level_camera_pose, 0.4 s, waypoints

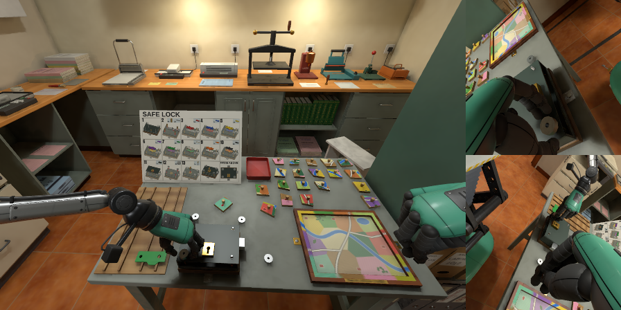R 289 312 154, 0 100 0, -100 0 8, 0, tips 15 59 118, 22 44 122, 5 40 120, -10 42 57, -21 42 51. L -134 517 261, -1 100 0, -100 -1 -2, 33, tips 15 -22 124, 23 -71 125, 6 -71 125, -10 -40 66, -21 -39 59. Base. Head 6 34. Camera 1395, 0 60 80, 100 1 0
R572578289500600500400500508000t500500500i500500500m500500500r500500500l500500500 L466629315499600500400499498033t500500500i500500500m500500500r500500500l500500500 B500500500 E500500

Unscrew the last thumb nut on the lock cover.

Rt502504498i499497499m500501500 L467629315500600500427500568034l499500499
